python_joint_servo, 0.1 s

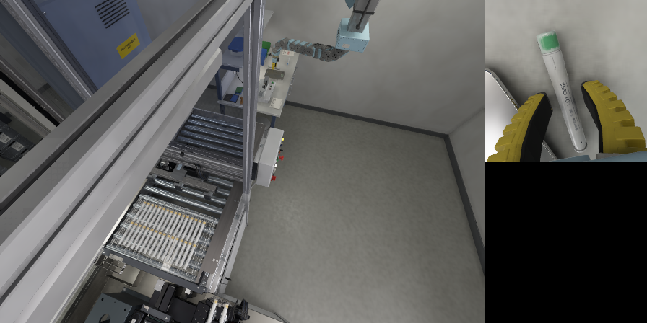R joints -59 27 -2 1 -1 -27 -20, 446 618 3, 0 0 -100, 99 -13 0, 40. Torso joints 338. Base. Camera -1783 294 1379, 51 17 -84, 31 -95 0
arm.servo_j([-1.021, 0.463, -0.034, 0.013, -0.013, -0.479, -0.346])
arm.gripper.move(0.040)
torso.move(0.338)
base.move(0.000, 0.000, 0.000)

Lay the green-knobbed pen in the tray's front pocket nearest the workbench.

arm.servo_j([-1.054, 0.450, -0.013, 0.033, -0.006, -0.494, -0.357])
arm.gripper.move(0.039)
torso.move(0.340)
